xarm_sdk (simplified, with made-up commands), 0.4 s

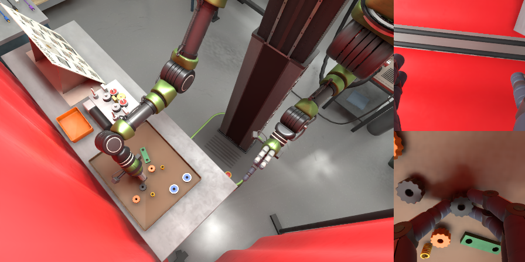R 613 -119 877, 0 0 -100, 10 -99 0, 17, tips 0 -17 145, 12 18 147, -12 17 147. L 360 216 1070, 100 0 7, 7 0 -100, 126, tips 0 75 145, 12 -74 147, -12 -74 147. Base. Camera 694 193 1857, -36 -24 -90, -67 74 7
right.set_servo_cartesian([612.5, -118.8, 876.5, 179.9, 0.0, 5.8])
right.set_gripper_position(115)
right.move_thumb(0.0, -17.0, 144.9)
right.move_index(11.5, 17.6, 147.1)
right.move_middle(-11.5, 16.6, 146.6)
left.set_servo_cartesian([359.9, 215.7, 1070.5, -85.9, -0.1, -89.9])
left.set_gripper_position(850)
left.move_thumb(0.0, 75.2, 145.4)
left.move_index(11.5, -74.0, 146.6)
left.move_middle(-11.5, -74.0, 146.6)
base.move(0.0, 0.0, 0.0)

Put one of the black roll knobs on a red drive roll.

right.set_servo_cartesian([612.1, -119.4, 930.3, 180.0, -0.7, 6.3])
right.set_gripper_position(14)
right.move_thumb(0.0, 0.1, 138.0)
right.move_index(11.5, 1.6, 141.0)
right.move_middle(-11.5, 2.6, 141.6)
left.set_servo_cartesian([359.8, 215.8, 1070.4, -85.8, -0.1, -89.9])
left.move_index(11.5, -74.1, 146.5)
left.move_middle(-11.5, -74.1, 146.5)
